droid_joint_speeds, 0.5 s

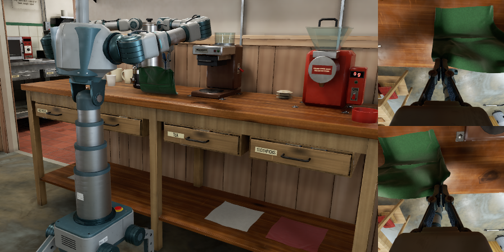R joints 109 28 -93 97 -80 91 -110, 497 -79 1069, 9 0 -100, 0 -100 0, 2. L joints 108 33 -92 100 100 -92 67, 497 114 1070, 8 0 -100, 0 -100 0, 0. Torso joints 349. Base. Camera -1061 -1145 1226, 83 49 -25, 51 -86 1

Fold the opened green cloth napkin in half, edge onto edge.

[0.12, -0.19, 0.07, -0.58, -0.02, 0.13, -0.37, 0.98, 0.11, -0.23, 0.08, -0.61, -0.04, -0.13, -0.37, 0.98, 0.000, 0.000, 0.000, 0.000]
